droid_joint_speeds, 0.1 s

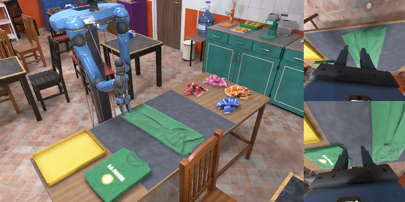R joints 3 29 91 -1 -106 0, 633 -250 1020, 24 -3 -97, 6 100 -2, 40. L joints -48 -1 129 -9 -110 20, 355 -39 1005, 31 -13 -94, 40 92 0, 37. Torso joints 747. Base. Camera 1691 -1020 1981, -60 58 -56, 71 70 -3

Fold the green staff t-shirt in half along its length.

[0.01, 0.00, 0.00, 0.03, -0.01, -0.09, 0.58, -0.02, 0.02, -0.05, -0.06, 0.00, 0.17, 0.60, 0.000, 0.000, 0.000, 0.00]
